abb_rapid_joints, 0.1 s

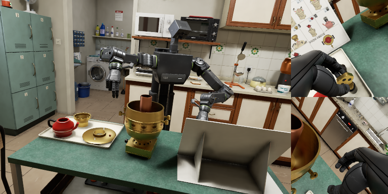R joints 113 74 -108 89 80 -61 29, 565 -458 287, 1 1 -100, 98 -18 0, 36, tips 13 15 104, 20 64 105, 6 64 105, -8 34 55, -18 33 50. L joints 49 31 -66 100 41 -59 46, 523 18 71, -9 -22 -97, -93 38 0, 20, tips 13 -23 105, 20 -55 106, 5 -55 106, -8 -34 55, -18 -33 50. Torso joints 702. Base. Camera 1401 -517 532, -93 23 -29, 21 97 8
T_ROB_R: MoveAbsJ [113.5,74.1,-108.0,89.3,79.5,-60.8,28.6], vmax, fine, tool0;
T_ROB_R: g_MoveTo 36.4;
T_ROB_R: Set_thumb [12.6,14.7,104.5];
T_ROB_R: Set_index [19.9,63.5,105.0];
T_ROB_R: Set_middle [5.7,64.0,105.2];
T_ROB_R: Set_ring [-7.9,33.6,54.9];
T_ROB_R: Set_little [-18.0,33.1,50.0];
T_ROB_L: MoveAbsJ [49.0,31.3,-66.4,100.4,41.3,-58.6,46.4], vmax, fine, tool0;
T_ROB_L: g_MoveTo 19.6;
T_ROB_L: Set_thumb [12.9,-22.6,104.9];
T_ROB_L: Set_index [19.7,-54.8,105.8];
T_ROB_L: Set_middle [5.4,-54.9,105.5];
T_ROB_L: Set_ring [-8.1,-34.1,55.4];
T_ROB_L: Set_little [-17.6,-32.9,49.8];
Set_torso [702.4];
Set_base [0.0,0.0,0.0];

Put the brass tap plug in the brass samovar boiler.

T_ROB_R: g_MoveTo 36.3;
T_ROB_R: Set_thumb [12.9,15.2,104.7];
T_ROB_R: Set_ring [-7.9,33.6,55.0];
T_ROB_R: Set_little [-17.8,33.1,49.5];
T_ROB_L: MoveAbsJ [48.7,31.2,-66.5,100.2,41.0,-58.4,46.4], vmax, fine, tool0;
T_ROB_L: g_MoveTo 8.9;
T_ROB_L: Set_thumb [12.8,-29.0,104.9];
T_ROB_L: Set_index [19.7,-48.3,105.8];
T_ROB_L: Set_middle [5.4,-49.9,105.3];
T_ROB_L: Set_ring [-8.2,-34.1,55.2];
T_ROB_L: Set_little [-17.7,-32.3,49.8];
Set_base [0.0,0.1,0.0];
